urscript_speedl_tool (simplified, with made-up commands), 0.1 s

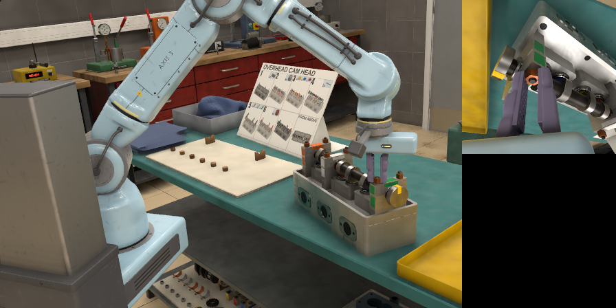R 252 369 893, 0 100 0, -92 0 38, 12. Base. Camera 535, -3 32 95, 100 9 0

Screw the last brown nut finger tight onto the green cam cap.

speedl(in_tool([-0.007, 0.001, 0.000, 0.00, 0.00, 1.00]), a=5)
rq_move(254)
set_base([0.000, 0.000, 0.00])
